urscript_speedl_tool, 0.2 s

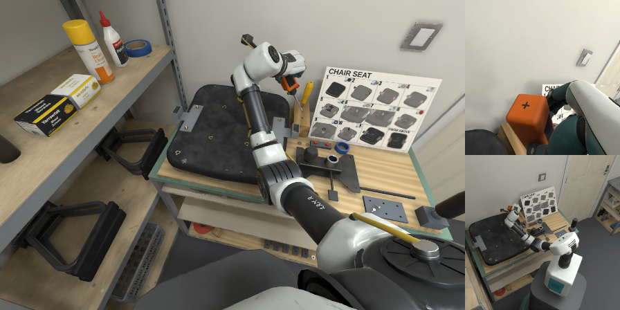R 191 361 649, 19 86 48, 80 -42 43, 36, tips 14 20 124, 24 70 125, 6 70 125, -10 43 56, -22 42 51. Base. Head -20 50. Camera 677, 0 78 63, 100 0 0

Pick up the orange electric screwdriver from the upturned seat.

speedl(in_tool([-0.022, 0.058, 0.021, -0.07, 0.23, 0.58]), a=5)
rq_move(199)
set_thumb([0.000, 0.000, 0.000])
set_index([0.000, 0.000, 0.000])
set_middle([0.000, 0.000, 0.000])
set_ring([0.000, 0.000, 0.000])
set_little([0.000, 0.000, 0.000])
set_base([0.000, 0.000, 0.00])
set_head([0.00, 0.00])
